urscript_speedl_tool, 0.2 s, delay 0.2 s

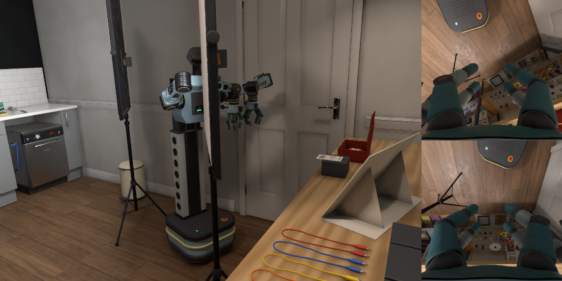R 125 401 1856, 0 100 0, 53 0 85, 42, tips 19 -29 130, 19 29 131, -19 29 131, -19 -29 131. L 247 401 1961, 0 100 0, 92 0 38, 44, tips 19 30 131, 19 -30 131, -19 -30 131, -19 30 131. Base. Camera 1392, -1 25 97, 100 4 0

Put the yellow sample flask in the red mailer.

speedl(in_tool([0.000, 0.000, 0.000, 0.00, 0.00, 0.00]), a=5) # right
rq_move(159) # right
set_thumb([0.000, 0.000, 0.000]) # right
set_index([0.000, 0.000, 0.000]) # right
set_middle([0.000, 0.000, 0.000]) # right
set_ring([0.000, 0.000, 0.000]) # right
speedl(in_tool([0.000, 0.000, 0.000, 0.00, 0.00, 0.00]), a=5) # left
rq_move(155) # left
set_thumb([0.000, 0.000, 0.000]) # left
set_index([0.000, 0.000, 0.000]) # left
set_middle([0.000, 0.000, 0.000]) # left
set_ring([0.000, 0.000, 0.000]) # left
set_base([-0.024, -0.090, 0.10])
